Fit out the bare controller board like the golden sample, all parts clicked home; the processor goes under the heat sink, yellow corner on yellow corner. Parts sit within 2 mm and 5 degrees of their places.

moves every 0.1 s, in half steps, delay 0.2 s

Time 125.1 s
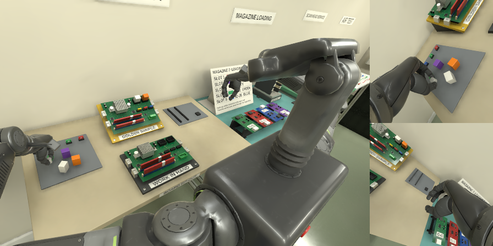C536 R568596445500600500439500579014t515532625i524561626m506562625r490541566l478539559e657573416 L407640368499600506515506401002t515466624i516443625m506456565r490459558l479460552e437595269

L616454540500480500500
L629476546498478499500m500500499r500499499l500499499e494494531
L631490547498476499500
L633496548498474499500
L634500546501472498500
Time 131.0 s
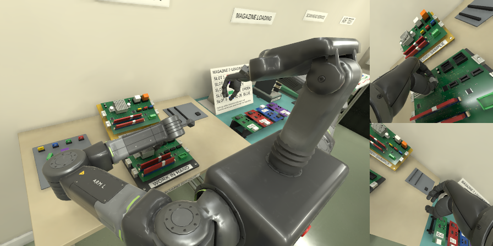C536 R568596446500600500439500579014t515532625i524561626m506562625r490541566l478539559e657573416 L493644399497600504561505421001t516465624i516443625m506455563r490457556l478458551e449606327

hold
L500496497t501487495i502513495
L500498497t500501500i500501500
Li500499500
Lt500501500i500498500
Lt500501500
Lt500502500i499498500
Lt500506500i499493499m500501504r500501502l500501503
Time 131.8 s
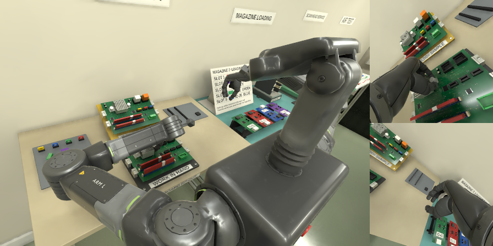C536 R568596446500600500439500579014t515532625i524561626m506562625r490541566l478539559e657573416 L494643399497600504561505421005t516468624i516441626m506455563r490457556l478458551e449606327

Lr500502506
Lt499503500m500501508r500501505l501502506
Li500498500m500500505r500501503l500501504
L500486497t499503500i500496500m500500504r500500502l500500503
L500462497m500500502r500500502l500500502e498478509
L485442493t500503500m500500502r500500502e488464499
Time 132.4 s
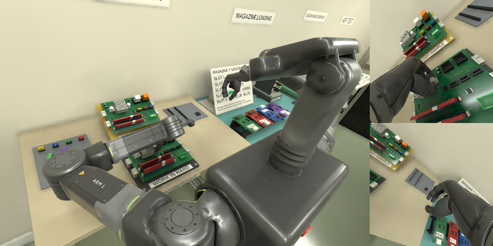C536 R568596446500600500439500579014t515532625i524561626m506562625r490541566l478539559e657573416 L493643399497600504561505421013t515473624i515433625m506456570r490459562l478460556e449605327

L458436485500502500500m500500502r500500502
L423448472m500500502r500500502l500500501
L393464462500506500500m500500502
L376480457500506500500r500501501
L368490455500508500500r500501501e456482374
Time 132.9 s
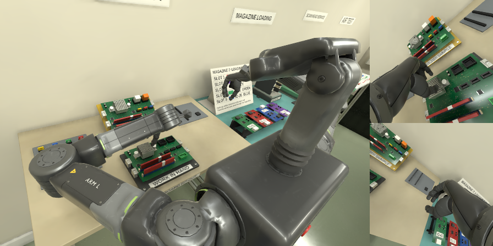C536 R568596446500600500439500579014t515532625i524561626m506562625r490541566l478539559e657573416 L484632396497600504560505420018t515476624i515430625m507457573r490459565l478460558e442598317

L369496453500508500500l501501501
L369498453500508500500
L372498456500508500500
L374500457500508500500
L385506458500506500500
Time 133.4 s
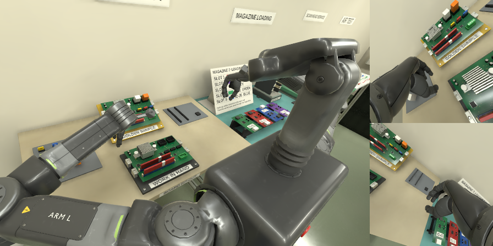C536 R568596446500600500439500579014t515532625i524561626m506562625r490541566l478539559e657573416 L452630385497600504554505416018t515476624i515430625m507457574r490460566l479461560e435595288

L399510464500504500500
L415518469500504500500e503494454
L429526475e504498462
L449532481502502501500e504502475
L469534488
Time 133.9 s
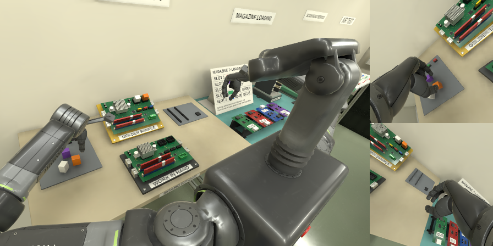C536 R568596445500600500439500579014t515532625i524561626m506562625r490541566l478539559e657573416 L427633376498600503550504414018t515476624i515430625m507457574r490460566l479461560e436594274

L485528493
L494514498500500500500
hold
hold
hold
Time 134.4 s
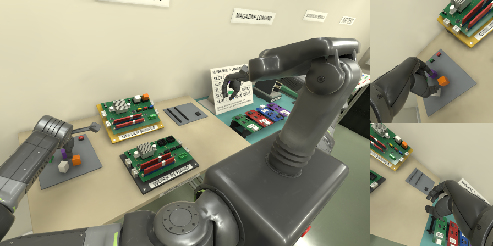C536 R568596445500600500439500579014t515532625i524561626m506562625r490541566l478539559e657573416 L421639374497600504550505413018t515476624i515430625m507457574r490460566l479461560e436595272

hold
hold
L502498501
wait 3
L508512503
L515524507501502498500
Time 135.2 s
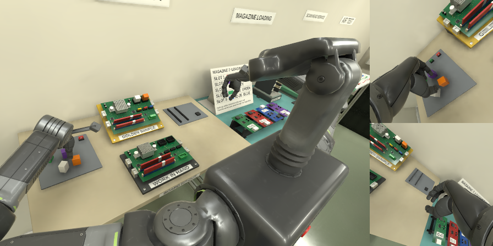C536 R568596446500600500439500579014t515532625i524561626m506562625r490541566l478539559e657573416 L421639374497600504550505413018t515476624i515430625m507457574r490460566l479461560e436595272

L517536508
L512536504
L506532502
L503522500
L498510499
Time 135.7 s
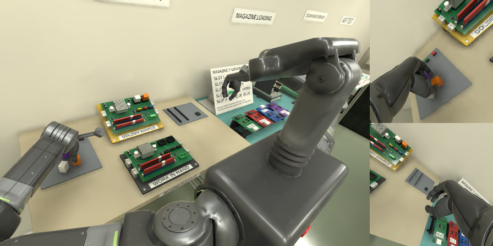C536 R568596446500600500439500579014t515532625i524561626m506562625r490541566l478539559e657573416 L424647376498600504549505413018t515476624i515430625m507457574r490460566l479461560e437598273

hold
L501500498
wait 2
Lt500496500i500503500
hold
Lt500496500
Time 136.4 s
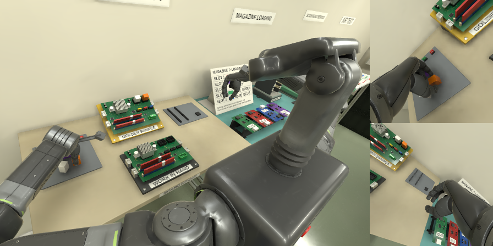C536 R568596446500600500439500579014t515532625i524561626m506562625r490541566l478539559e657573416 L424648376498600504549505413017t515475624i515430625m507457574r490460566l479461560e437599273

Lt500496500i500503500
Lt500496500
Li500503500
Lt500497500i500503500
Lt500501500
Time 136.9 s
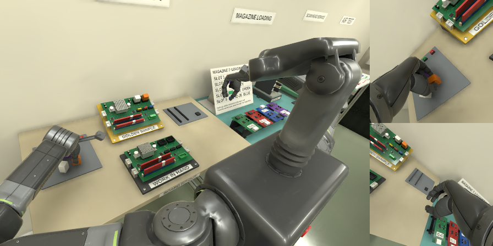C536 R568596445500600500439500579014t515532625i524561626m506562625r490541566l478539559e657573416 L424648376498600504549505413009t515469624i515434625m507457574r490460566l479461560e437599273

Lt500498500i500501500
Lt501493498i501505499m500500498r500500498l500500499
Lt501487496i501509497m500500497r500500497l501500497
Li501511497m500500497
Lt501488497i502512497m500500497r500500497l501499497
